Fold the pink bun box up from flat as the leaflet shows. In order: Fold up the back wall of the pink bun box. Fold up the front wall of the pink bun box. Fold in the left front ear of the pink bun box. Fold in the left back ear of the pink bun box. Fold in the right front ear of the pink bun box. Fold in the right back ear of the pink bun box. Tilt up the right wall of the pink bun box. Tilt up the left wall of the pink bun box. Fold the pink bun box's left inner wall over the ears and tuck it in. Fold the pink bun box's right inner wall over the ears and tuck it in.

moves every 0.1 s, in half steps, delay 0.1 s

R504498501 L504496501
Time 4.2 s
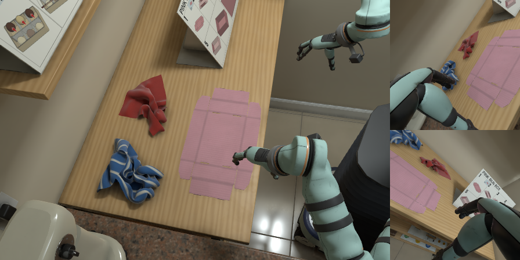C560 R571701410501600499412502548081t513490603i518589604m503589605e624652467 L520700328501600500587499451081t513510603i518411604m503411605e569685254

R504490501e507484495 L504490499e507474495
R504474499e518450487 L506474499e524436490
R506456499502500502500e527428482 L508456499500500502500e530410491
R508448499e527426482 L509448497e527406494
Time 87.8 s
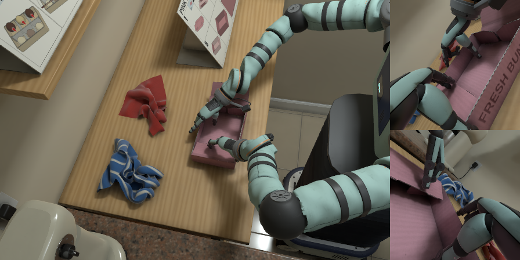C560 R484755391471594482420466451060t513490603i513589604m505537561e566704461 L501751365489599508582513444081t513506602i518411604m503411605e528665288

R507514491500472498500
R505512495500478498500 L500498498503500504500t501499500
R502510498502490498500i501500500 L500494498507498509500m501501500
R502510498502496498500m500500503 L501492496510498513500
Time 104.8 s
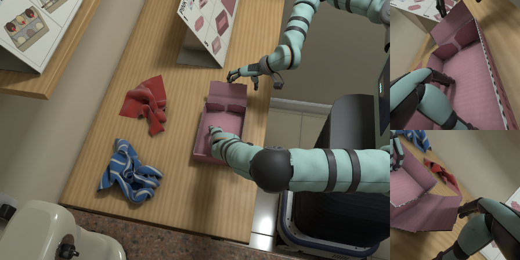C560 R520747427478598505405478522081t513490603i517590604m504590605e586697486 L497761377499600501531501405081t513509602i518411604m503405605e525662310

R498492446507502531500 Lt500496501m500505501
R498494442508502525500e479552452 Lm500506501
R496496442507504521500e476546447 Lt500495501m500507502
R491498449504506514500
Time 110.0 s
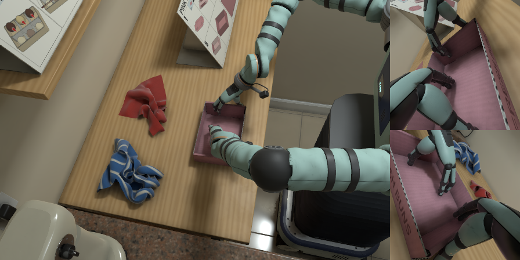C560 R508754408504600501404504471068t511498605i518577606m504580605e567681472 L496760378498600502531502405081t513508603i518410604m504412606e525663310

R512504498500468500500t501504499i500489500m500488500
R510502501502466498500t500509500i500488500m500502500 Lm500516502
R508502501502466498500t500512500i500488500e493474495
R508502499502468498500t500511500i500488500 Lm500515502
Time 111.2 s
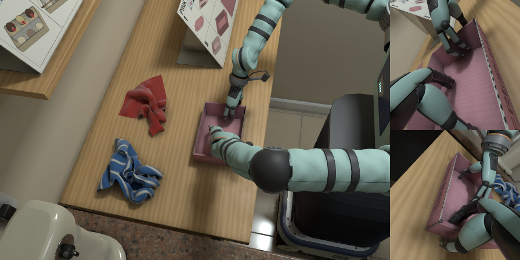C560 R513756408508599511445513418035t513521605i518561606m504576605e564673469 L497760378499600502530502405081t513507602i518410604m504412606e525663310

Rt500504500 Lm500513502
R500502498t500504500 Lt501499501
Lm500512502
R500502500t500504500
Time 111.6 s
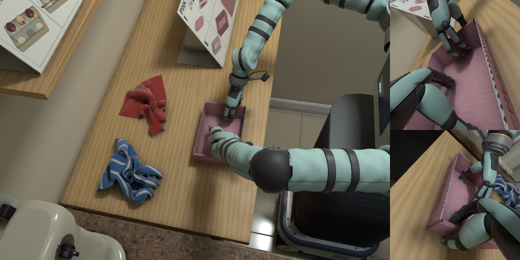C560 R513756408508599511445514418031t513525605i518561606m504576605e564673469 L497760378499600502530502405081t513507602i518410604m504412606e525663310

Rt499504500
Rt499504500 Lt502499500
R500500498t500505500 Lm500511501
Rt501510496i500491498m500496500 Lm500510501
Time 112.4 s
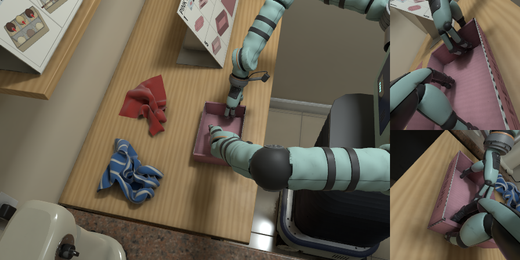C560 R513757409508599511445514418014t512534603i517555605m504565604e564674469 L497760378499600501530501405081t513507603i518410604m503412605e525662310

Rt507535477
Lm501507503
R495496493502500500500
R493498491511500494500 Lm501506503
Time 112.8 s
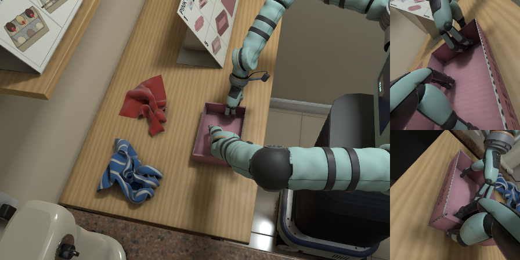C560 R513757409508599511445514418003t512538602i519549603m504558603e564674470 L497760378499600501530502405081t513507603i518410604m503413605e525662310

R490502489518500487500 Lt502499500
R490506489522498485500 Lm501505502
R490506489522498485500
R493508491520500487500e473492451
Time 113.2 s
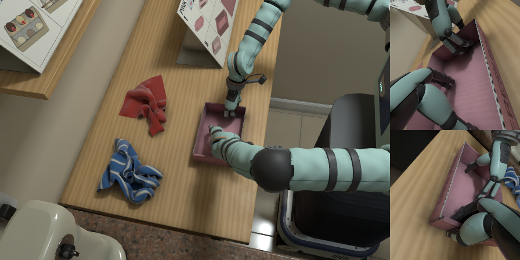C560 R513758409517596524447529420003t512537603i519548603m504558602e560672464 L497760378498600502531502405081t513507603i518410604m503412606e525663310

R493510491517500490500t505527484i498485493 Lt503500500m502505502
R495506493511500492500t502511496i499495498 Lm502504502
R495498497504500497500t500501500i500501501m500501500
R496476499493500505500t500500499i500502500m500502500
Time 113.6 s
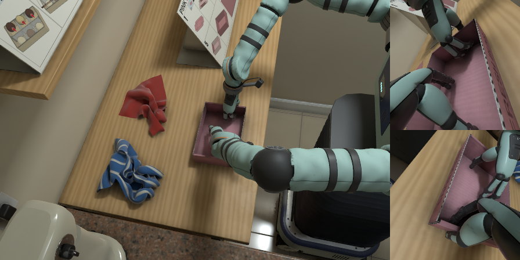C560 R512758408522592532449539423006t512534603i519548603m504558602e557671457 L497760378498600502531502405081t513507603i518410604m503412606e525663310

R498452500484498512500t500500499i500503500m500503500 Lm502503502
R502440502484488512500t501500499i500503500m500503500
R505444507487480508500t501495500i500507501m500506501
R505460521492478503500t502483501i500511502m500510502 Lm500502501
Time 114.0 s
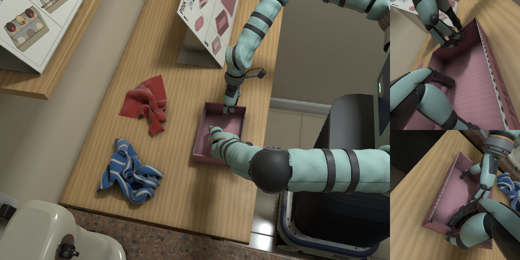C560 R512748409513596523451527417011t512532603i519551603m504561602e561667464 L496760378499600502531502405081t514507603i518410604m504412606e525662310

R503476534496480501500t501483501
R501488524498488498500i499506501m500504502
Rt500495500i499503500m500500501 Lm500502502
Rm500497500 Lt501500500
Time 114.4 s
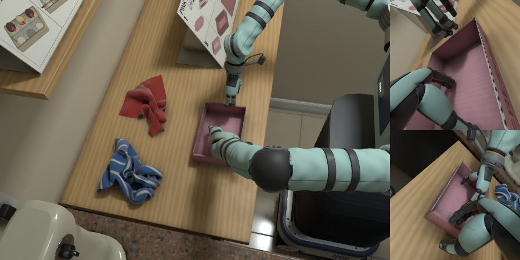C560 R512744414510597521461524411037t513516604i518562605m504570605e565667470 L496760378499600501531502405081t514507603i518410604m504412605e525662310

Rm500496500
Rm500496500 Lm500501502
R500500502m500496500
R500506502
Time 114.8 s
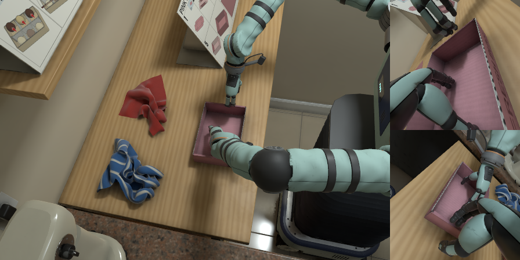C560 R512744413510597521461524411036t513516604i518563605m504565605e565667470 L497760378499600501531502405081t514506603i518410604m504411605e525662310

R500514502
R500516500
R500516502 Lm500501501
R501518504502500500500i500502501 Lm500501501
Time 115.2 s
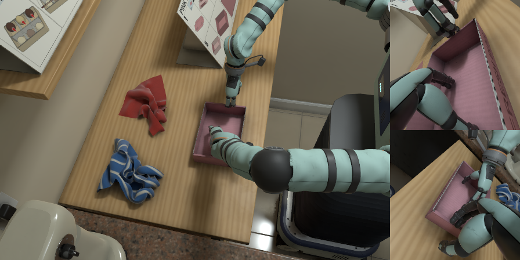C560 R512746413510597521461523411033t513516604i518561604m504562605e565669470 L497760377499600502531502405081t513506603i518410604m503411606e525662310

R501520504i500504502m500502501 Lm500501501
R501522506
Ri500506502 Lm501501501
Ri500508502m500505502
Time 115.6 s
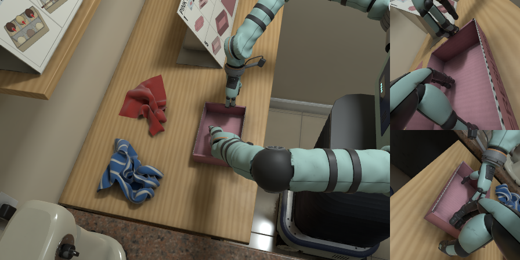C560 R512746413509597520461522411031t513516604i518558604m504560604e565669470 L497760377499600501531501405081t513505603i518410604m503410605e525663311

Ri500509502
Ri500510502m500506502
Ri500511502
Rm500507502
R501518508i500512502 L502516498
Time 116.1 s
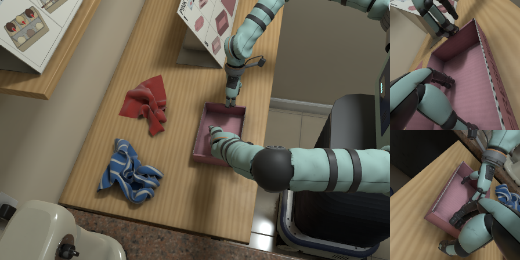C560 R512746413509598520461522411032t513516604i518559604m504561604e565669470 L497760377499600501531501405081t513505603i518410604m503410605e525662311

R501500508i500513502m499507502e497488496 L502498498
R503478506504502499500t500497500i500516502m499510502 L504474497t502501500
R510448499498512502500t500494500i499517500m499511501 L507436493498498498500t500503501m502502501
R523422491495520505500t500496501i500502500m500503500 L516406482498496500500t498504501m500500499
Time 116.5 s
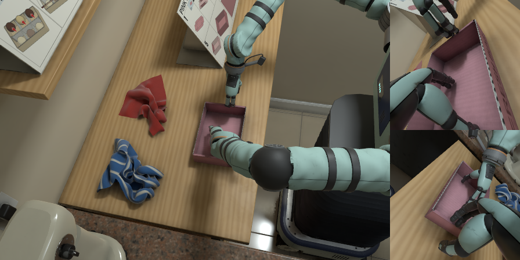C560 R512744414510597521460523411041t513515604i518570606m503567606e566667471 L497759377500600500531500405081t515506603i518410604m504411606e525660311

R533422487491526507500t500493500i500499499m501503499 L526400470498494500500t498504500
R533432487491528509500t500493500 L529404462500494498500m499499499
R527442490491528507500t500489500i500505499m500507499 L530412455500492498500
R521452491489528508500t500496500i500501500m500501500e525458508 L529424451500490498500
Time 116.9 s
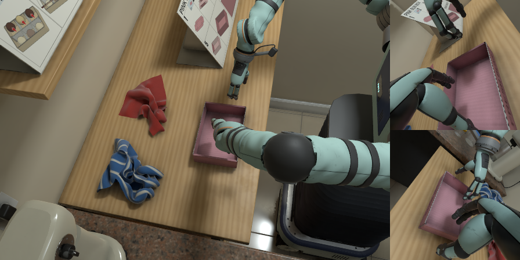C560 R517729412507599513443515419052t513508604i518573606m504573606e572654475 L501739372500600500534500406081t513511603i518410604m504411605e531640306

R515470494493520505500t500493500i500505500m500506500e519468505 L524446458500492498500
R512482496494512503500t500491500i500509500m500509500e510482501 L520466469498494498500
R512488496496510503500t500490500m500510500 L517476475498494498500
R512488496496510503500i500506499 L515476476
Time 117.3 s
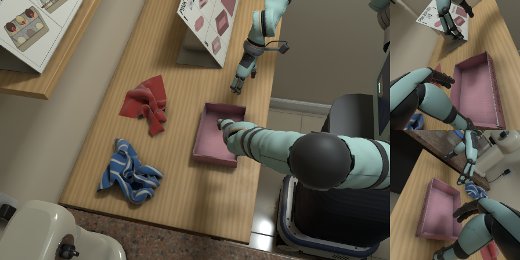C560 R521721410505600506431508428068t513499605i518580606m503580606e577647477 L506727363500600500540500408081t513511603i518410604m503410605e539627299

R512488496496510503500i500502500 L517476475500496500500
R511488494496512503500t500496499i500504499m500504500 L516474473500494498500e516484473
R513490494494514503500 L514476474e516492467
R513494494494512503500 L510486482
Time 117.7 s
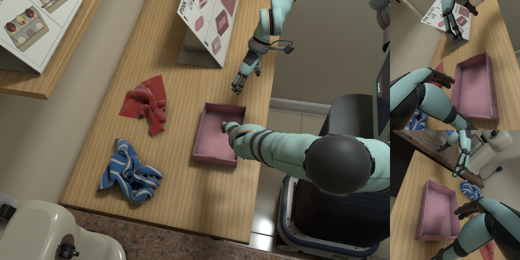C560 R522719409503600503425504434081t513492604i518587605m503587606e579644478 L509722358501600500544500410081t513511603i518410604m503410605e544623294

L503496493
hold
hold
hold
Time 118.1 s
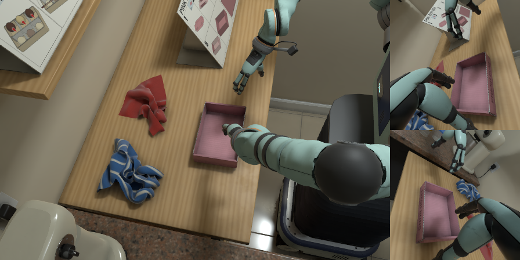C560 R524718409502600500421502438081t513490603i518589604m503589606e580644479 L510720355501600500544499410081t513511603i518410604m503410605e546622291

hold
R504496499
R506496499 L506496499
R508496499
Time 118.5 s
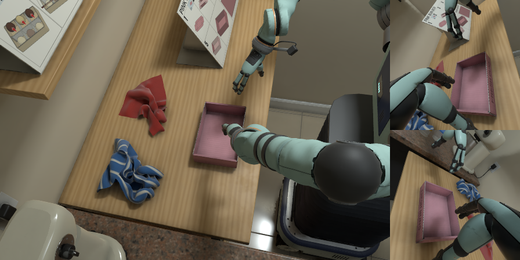C560 R524718409502600500421502438081t513490603i518589604m503589606e580644479 L510720355501600499544499410081t513511603i518410604m503410605e546622291

hold
hold
hold
R502498498
hold
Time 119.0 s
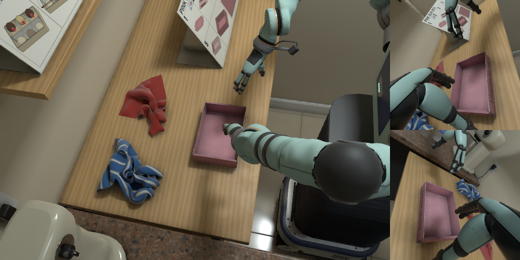C560 R525718409502600500421502438081t513490603i518589604m503589606e580644479 L510720355501600499544499410081t513511603i518410604m503410605e546622291

hold
hold
hold
hold
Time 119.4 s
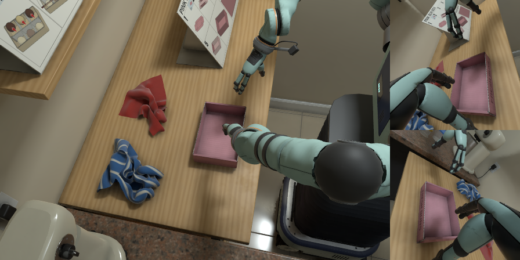C560 R525718408502600500421502438081t513490603i518589604m503589606e580644479 L510720355501600499544499410081t513511603i518410604m503410605e546622291

hold
hold
hold
hold
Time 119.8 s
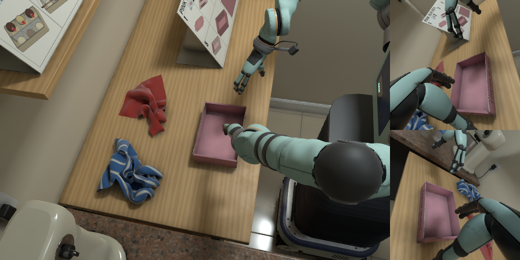C560 R525718408502600500421502438081t513490603i518589604m503589606e580644479 L510720355501600499544499410081t513511603i518410604m503410605e546622291

done
